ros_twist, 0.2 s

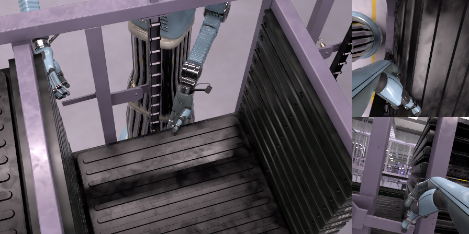R 457 -126 1214, 0 60 -80, 78 50 37, 39, tips 16 61 127, 25 117 127, 6 117 127, -11 118 122, -27 121 106. L 306 239 1001, 100 4 -4, 4 -8 100, 34, tips 16 -61 129, 24 -110 127, 6 -113 127, -12 -113 123, -28 -114 107. Camera 1161 646 2614, -48 -23 -85, -48 88 3

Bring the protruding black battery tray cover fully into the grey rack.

right_twist: {linear: {x: 0.000, y: 0.000, z: 0.000}, angular: {x: 0.00, y: 0.00, z: 0.00}}
right_gripper: {position: 0.039}
right_thumb: {thumb_x: 0.000, thumb_y: 0.000, thumb_z: 0.000}
right_index: {index_x: 0.000, index_y: 0.000, index_z: 0.000}
right_middle: {middle_x: 0.000, middle_y: 0.000, middle_z: 0.000}
right_ring: {ring_x: 0.000, ring_y: 0.000, ring_z: 0.000}
right_little: {little_x: 0.000, little_y: 0.000, little_z: 0.000}
left_twist: {linear: {x: 0.000, y: 0.000, z: 0.000}, angular: {x: 0.00, y: 0.00, z: 0.00}}
left_gripper: {position: 0.027}
left_thumb: {thumb_x: -0.003, thumb_y: -0.013, thumb_z: -0.002}
left_index: {index_x: 0.005, index_y: -0.007, index_z: 0.002}
left_middle: {middle_x: -0.003, middle_y: 0.006, middle_z: 0.004}
left_ring: {ring_x: 0.000, ring_y: 0.000, ring_z: 0.000}
left_little: {little_x: 0.000, little_y: 0.000, little_z: 0.000}
